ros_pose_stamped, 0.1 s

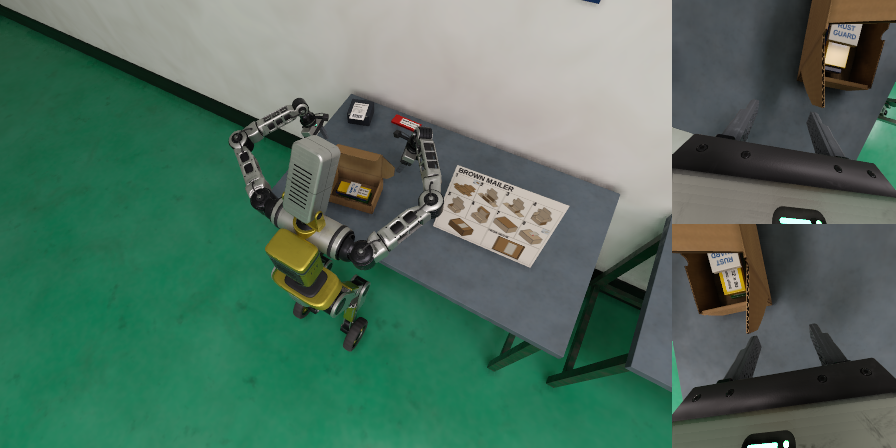R 545 -112 186, -6 33 -94, 98 22 1, 68. L 475 259 183, 7 -34 -94, -99 -16 -1, 68. Base. Camera -379 -520 1459, 36 33 -87, 55 -83 -9
right_pose: {position: {x: 0.5453, y: -0.1119, z: 0.1855}, orientation: {x: -0.616, y: -0.769, z: -0.111, w: 0.130}}
right_gripper: {position: 0.0684}
left_pose: {position: {x: 0.4750, y: 0.2587, z: 0.1834}, orientation: {x: 0.749, y: -0.639, z: 0.139, w: 0.109}}
left_gripper: {position: 0.0683}
base: {forward: 0.0000, left: 0.0000, turn_left: 0.000}

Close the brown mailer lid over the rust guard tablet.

right_pose: {position: {x: 0.5399, y: -0.1043, z: 0.1843}, orientation: {x: -0.616, y: -0.769, z: -0.112, w: 0.131}}
left_pose: {position: {x: 0.4734, y: 0.2468, z: 0.1837}, orientation: {x: 0.748, y: -0.640, z: 0.138, w: 0.110}}
base: {forward: 0.0000, left: -0.0001, turn_left: 0.000}
